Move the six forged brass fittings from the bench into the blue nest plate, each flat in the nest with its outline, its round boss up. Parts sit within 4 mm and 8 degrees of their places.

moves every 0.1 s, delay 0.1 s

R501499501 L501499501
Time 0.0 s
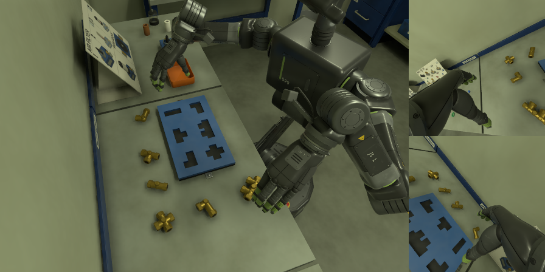C553 R473655424500600500421500439096t515488623i521606624m504606625r487607622l472604602e478656499 L540643318500600500579500561096t515512623i521394624m504394625r487393622l472396602e611650316

B500500495
B500499483
B500498466
B499498450
B499498439
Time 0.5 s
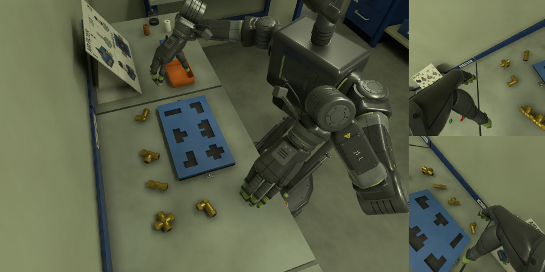C553 R471655433500600501417501444096t515488623i521606624m504606625r487607622l472604602e481656506 L531643323500600500583500556096t515512623i521394624m504394625r487393622l472396602e604650316

B499497434
B500497432
B500497435
B500497442
B499498454
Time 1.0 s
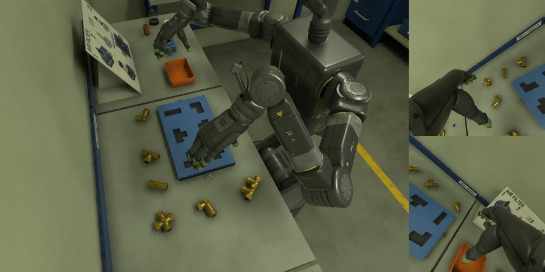C553 R471655466500600500406500465096t515488623i521606624m504606625r487607622l472604602e497656534 L503643345500600500594500534096t515512623i521394624m504394625r487393622l472396602e573650320

B499499470
hold
hold
hold
hold
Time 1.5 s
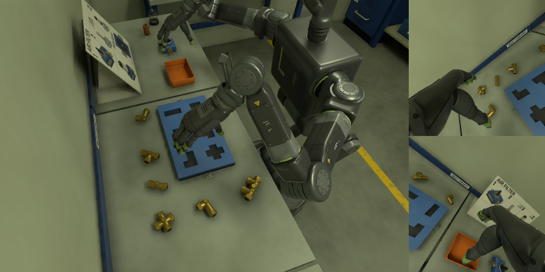C553 R473655476500600500404500472096t515488623i521606624m504606625r487607622l472604602e506656544 L496643352500600500596500527096t515512623i521394624m504394625r487393622l472396602e561650324

hold
hold
hold
Lr500502500
Li501500500m501500500r500520501l501508504
Li502500500r501551487l503537506
